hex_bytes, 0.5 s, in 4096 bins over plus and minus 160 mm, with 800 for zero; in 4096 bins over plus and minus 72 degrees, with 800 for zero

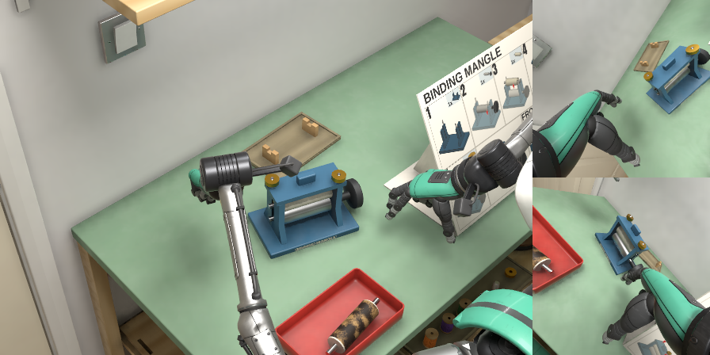R 290 1060 958, 0 100 -1, -84 0 54, 96, tips 15 -12 123, 24 106 124, 7 106 125, -10 40 66, -21 39 60. L -62 965 901, -1 100 0, 22 0 -98, 96, tips 15 12 123, 24 -106 124, 6 -106 125, -10 -41 66, -21 -39 60. Base. Camera 1967, 0 70 71, 100 -1 0

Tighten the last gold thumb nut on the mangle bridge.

done
